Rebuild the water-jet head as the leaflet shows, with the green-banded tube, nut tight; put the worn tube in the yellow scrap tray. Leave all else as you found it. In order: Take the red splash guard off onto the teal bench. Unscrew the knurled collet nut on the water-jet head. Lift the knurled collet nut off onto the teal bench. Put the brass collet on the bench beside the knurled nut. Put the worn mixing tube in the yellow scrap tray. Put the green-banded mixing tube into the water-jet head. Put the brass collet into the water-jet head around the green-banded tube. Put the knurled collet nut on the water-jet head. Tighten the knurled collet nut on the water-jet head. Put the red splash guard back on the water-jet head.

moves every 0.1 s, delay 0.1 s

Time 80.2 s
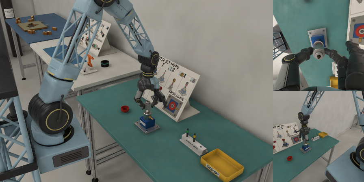C530 R519703566500600500588500548030t500473675i530595676m500526677r470595676e470545511

R501499500500465500500
R501499500500464500500e512502487
R501500500500464500500
R501500500500464500500
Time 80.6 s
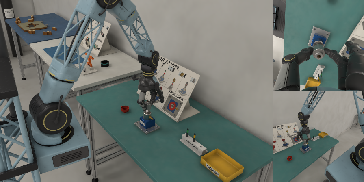C530 R519703566500600500552500585030t500473675i530595676m500526677r470595676e474546506

R500499500500464500500
R501499500500464500500
R500499500500464501500
R500500500500466501500
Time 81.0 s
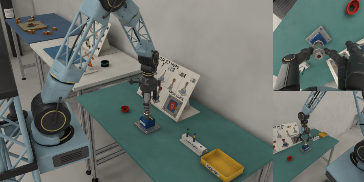C530 R519703566500600500502500600030t500473675i530595676m500526677r470595676e478547502

R500500500501469500500
R500500500501474500500
R500499500500481500500
R500499500500489500500
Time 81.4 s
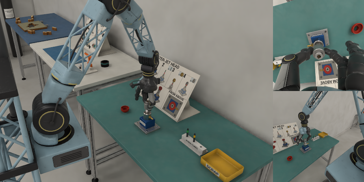C530 R519703567500600500460500592030t500473675i530595676m500526677r470595676e482548498

R500499500500496500500
hold
hold
hold
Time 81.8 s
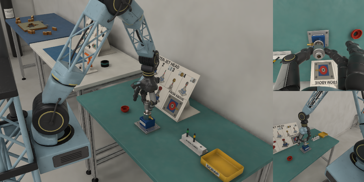C530 R519703567500600500454500589030t500473675i530595676m500526677r470595676e482548498

R500498501
R500496501
R500492501
R500490500
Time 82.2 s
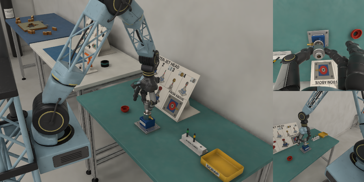C530 R519702567500600500455500589030t500473675i530595676m500526677r470595676e481548498

R500489499
R501487499
R501486500
R500486500
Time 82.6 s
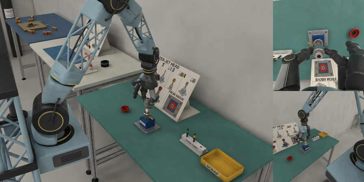C530 R519697567500600500455500589030t500473675i530595676m500526677r470595676e478545495

R499486500
R500485500
R500485500
R499487500
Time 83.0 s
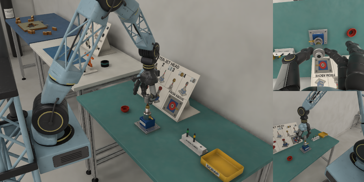C530 R519691567500600500455500589030t500473675i530595676m500526677r470595676e475543494

R499489500
R500491500
R501493500
R500496500
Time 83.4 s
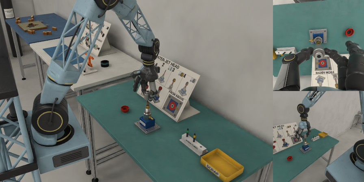C530 R519687567500600500455500589030t500473675i530595676m500526677r470595676e473542493

R500498500
R500499500
hold
hold
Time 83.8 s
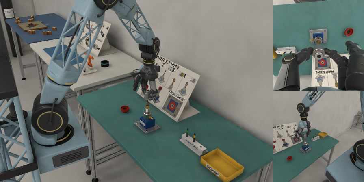C530 R519686567500600500455500589030t500473675i530595676m500526677r470595676e472542492

R502499495
R505499490
R509499482
R513499476
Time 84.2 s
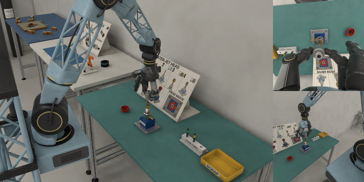C530 R521686563500600500455500589030t500473675i530595676m500526677r470595676e472541490

R515498470
R517497467
R517496466
R517498466
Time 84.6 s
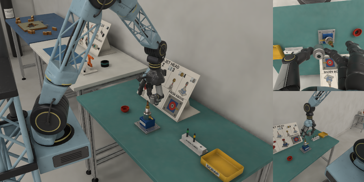C530 R527686552500600500455500589030t500473675i530595676m500526677r470595676e471540486

R517501466
R518503466
R518507466
R517511466
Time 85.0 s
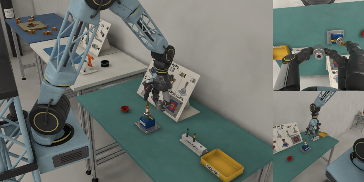C530 R534686538500600500455500589030t500473675i530595676m500526677r470595676e470539480

R515516468
R515520471
R513524474e521510490
R512528477
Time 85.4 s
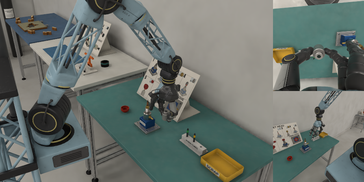C530 R541695523499600500455500589030t500473675i530595676m500526677r470595676e478542474

R509532481
R507534485
R505536490
R504538494
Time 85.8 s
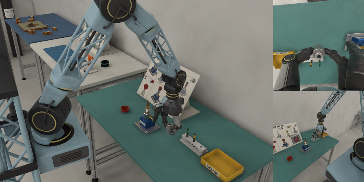C530 R544708517499600500455500589030t500473675i530595676m500526677r470595676e486547472

R502539498
R500538500
R499533501
R499527501
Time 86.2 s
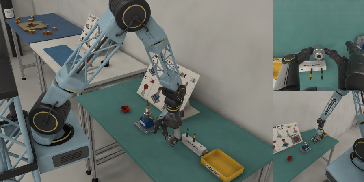C530 R545726516499600500455500589030t500473675i530595676m500526677r470595676e500557477

R500518500
R500510499
R500504499
hold
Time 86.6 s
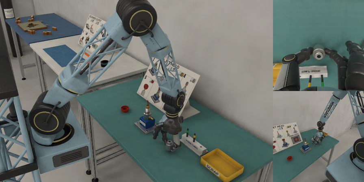C530 R545731516500600500455500589030t500473675i530595676m500526677r470595676e503560479

hold
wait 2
R500500500
R500502500
R500503500
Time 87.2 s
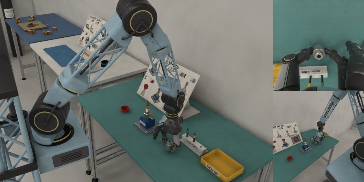C530 R545732516500600500455500589030t500473675i530595676m500526677r470595676e503561479

R500503500
R500502500
hold
R500500499
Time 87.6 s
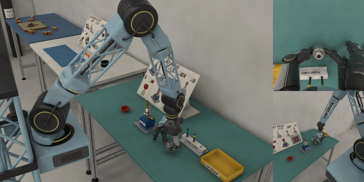C530 R545733516500600500455500589030t500473675i530595676m500526677r470595676e504561480

hold
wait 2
R500500500t500514496m500478493
Rt500499500m500499500
Rm500500499
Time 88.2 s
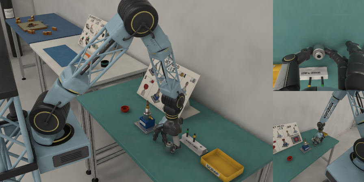C530 R545733516500600500455500589031t500473675i530595676m500527678r470595676e504561480

Rm500500499
Rt500500499
Rt500499500m500500499
Rt500495500i500502499m500504500r500502499
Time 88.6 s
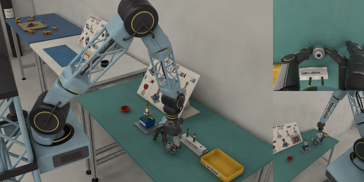C530 R545733516500600500455500589035t500471675i530595676m500529678r470595676e504561480

Rt500490500i500515492m500509500r500515492
Ri500517491r500520489
Rt500495500i500516490m500504500r500519488
Ri500514490r500515489
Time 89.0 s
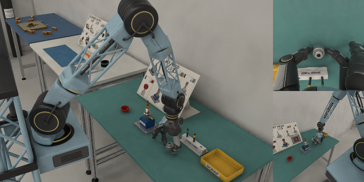C530 R545733516500600500455500589051t500462675i530610669m500537678r470611668e504561480

Ri500511491r500510492
Ri500508493r500507494
Ri500504496
Ri500503497
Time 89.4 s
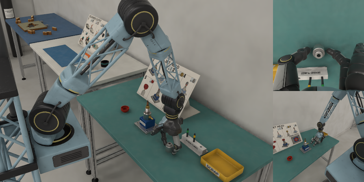C530 R545733516500600500455500589052t500462675i530619662m500537678r470623658e504561480

Ri500503497
hold
R500497500i500506494
R500491500
R500483500
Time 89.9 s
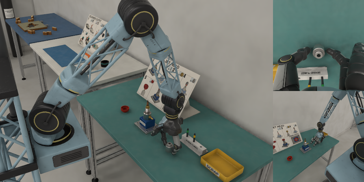C530 R545732516500600500455500589052t500462675i530618663m500537678r470624657e503560479

R499475500
R499467500
R500460499
R500456499
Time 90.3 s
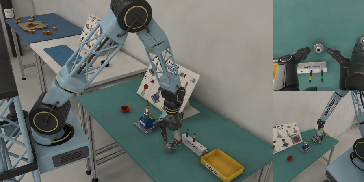C530 R545721516500600500455500589052t500462675i530619662m500537678r470624657e494553475

R500456499
R499456502
R497456507
R494459513
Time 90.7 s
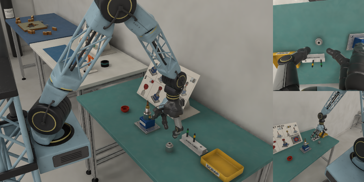C530 R544702516500600500455500589052t500462675i530619662m500537678r470624657e481544471

R490463520
R486470528
R483477533
R482485537
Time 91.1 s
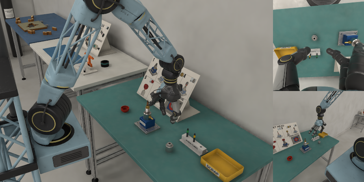C530 R540688525500600500455500589052t500462675i530619662m500537678r470624657e471539475

R481492539
R481497540
R480500540
R480501539
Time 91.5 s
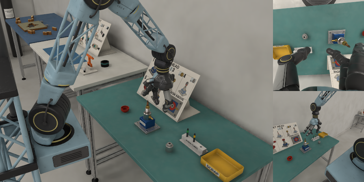C530 R532684542500600500455500589052t500462675i530619662m500537678r470624657e470539481

R480501539
R481504539
R481508539
R484514532
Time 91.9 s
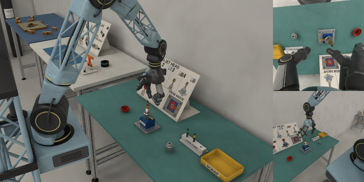C530 R525685556500600499455500589052t500462675i530619662m500537678r470624657e471540487

R487518521
R492519510
R496515504
R499509501
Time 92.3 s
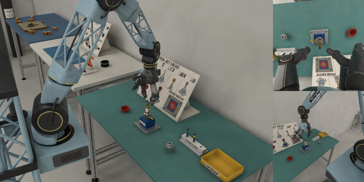C530 R519693566500600499455500589052t500462675i530619662m500537678r470624657e477544494

hold
hold
R500500500
hold
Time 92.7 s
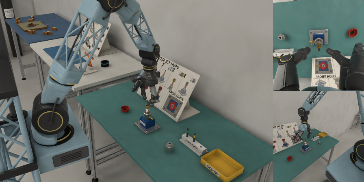C530 R519694566500600500455500589052t500462675i530619662m500537678r470624657e477544495

hold
R500502500t500501500m500499500
R499506500t500505500m500496500
R499512500t500508500m500492500
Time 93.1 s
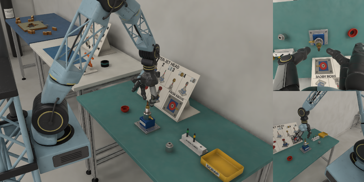C530 R519695566500600500455500589051t500462675i530619662m500536678r470624657e478545495

R499515500t500504500m500495500
R500516500t500504500m500496500
R500515501t500504500m500496500
R500512501t500503499i500505495m500496499r500499501
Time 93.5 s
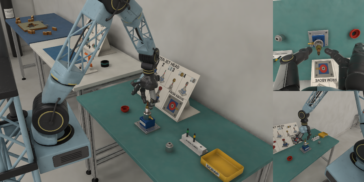C530 R519701566500600500455500589038t500468675i530619662m500530678r470624657e481547498

R499508501t500511497i500503498m500483495r500495505
Rt500501501i500506495m500499501r500501500
Rt500506499i500504496m500493498r500499501
Rt500497502i500503497m500507503r500502498
